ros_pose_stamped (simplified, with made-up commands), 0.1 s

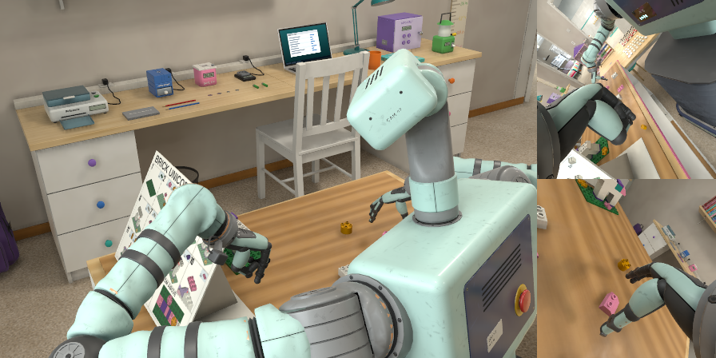R 381 -432 61, 2 0 -100, 99 14 2, 81, tips 13 -10 103, 20 88 104, 5 89 105. L 349 99 212, -1 -3 -100, 26 97 -3, 0, tips 18 -37 67, 15 -40 105, 5 -37 63. Base. Camera -204 643 797, 61 -65 -45, -74 -67 -4
right_pose: {position: {x: 0.3806, y: -0.4319, z: 0.0611}, orientation: {x: 0.654, y: 0.756, z: 0.008, w: 0.008}}
right_gripper: {position: 0.0806}
right_thumb: {thumb_x: 0.0128, thumb_y: -0.0102, thumb_z: 0.1033}
right_index: {index_x: 0.0199, index_y: 0.0885, index_z: 0.1045}
right_middle: {middle_x: 0.0054, middle_y: 0.0894, middle_z: 0.1052}
left_pose: {position: {x: 0.3490, y: 0.0986, z: 0.2116}, orientation: {x: -0.131, y: -0.991, z: 0.013, w: 0.005}}
left_gripper: {position: 0.0000}
left_thumb: {thumb_x: 0.0176, thumb_y: -0.0373, thumb_z: 0.0673}
left_index: {index_x: 0.0147, index_y: -0.0402, index_z: 0.1045}
left_middle: {middle_x: 0.0050, middle_y: -0.0366, middle_z: 0.0627}
base: {forward: 0.0000, left: 0.0000, turn_left: 0.000}

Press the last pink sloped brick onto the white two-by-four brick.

right_pose: {position: {x: 0.3817, y: -0.4324, z: 0.0513}, orientation: {x: 0.647, y: 0.762, z: 0.011, w: 0.010}}
right_gripper: {position: 0.0664}
right_thumb: {thumb_x: 0.0127, thumb_y: 0.0008, thumb_z: 0.1043}
right_index: {index_x: 0.0199, index_y: 0.0745, index_z: 0.1055}
right_middle: {middle_x: 0.0054, middle_y: 0.0774, middle_z: 0.1053}
left_pose: {position: {x: 0.3490, y: 0.0986, z: 0.2115}, orientation: {x: -0.131, y: -0.991, z: 0.014, w: 0.005}}
left_thumb: {thumb_x: 0.0184, thumb_y: -0.0376, thumb_z: 0.0673}
left_index: {index_x: 0.0146, index_y: -0.0401, index_z: 0.1052}
left_middle: {middle_x: 0.0050, middle_y: -0.0366, middle_z: 0.0626}
base: {forward: 0.0000, left: -0.0001, turn_left: 0.000}
